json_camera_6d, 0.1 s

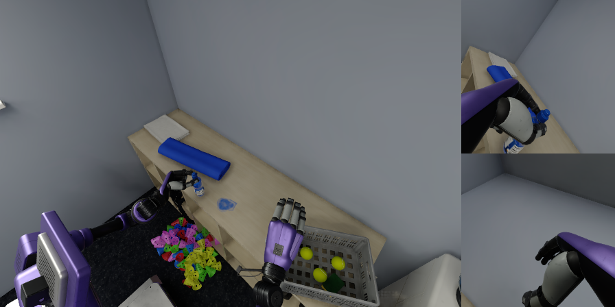R 240 284 1015, 38 -29 88, 12 -93 -35, 105, tips 26 16 218, 37 147 220, 7 147 219, -22 148 212, -48 151 191. L -228 154 1388, 92 -10 39, 36 65 -67, 7, tips 24 -60 217, 28 -108 219, 11 -79 109, -18 -75 98, -39 -73 89. Camera 2116, -8 -69 -72
{"right": {"position": [0.240, 0.284, 1.015], "rotation": [-0.920, -0.233, 0.316, 0.115, -0.929, -0.351], "gripper": 0.105, "thumb": [0.026, 0.016, 0.218], "index": [0.037, 0.147, 0.220], "middle": [0.007, 0.147, 0.219], "ring": [-0.022, 0.148, 0.212], "little": [-0.048, 0.151, 0.191]}, "left": {"position": [-0.228, 0.154, 1.388], "rotation": [0.185, -0.749, -0.637, 0.357, 0.655, -0.666], "gripper": 0.007, "thumb": [0.024, -0.060, 0.217], "index": [0.028, -0.108, 0.219], "middle": [0.011, -0.079, 0.109], "ring": [-0.018, -0.075, 0.098], "little": [-0.039, -0.073, 0.089]}}

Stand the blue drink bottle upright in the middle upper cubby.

{"right": {"position": [0.240, 0.284, 1.015], "rotation": [-0.919, -0.234, 0.317, 0.115, -0.929, -0.351], "gripper": 0.105, "thumb": [0.026, 0.017, 0.218], "index": [0.037, 0.148, 0.220], "middle": [0.007, 0.147, 0.219], "ring": [-0.022, 0.149, 0.213], "little": [-0.048, 0.151, 0.191]}, "left": {"position": [-0.255, 0.174, 1.365], "rotation": [0.192, -0.732, -0.653, 0.300, 0.678, -0.671], "gripper": 0.000, "thumb": [0.029, -0.084, 0.209], "index": [0.031, -0.084, 0.211], "middle": [0.011, -0.079, 0.110], "ring": [-0.018, -0.075, 0.098], "little": [-0.038, -0.074, 0.089]}}
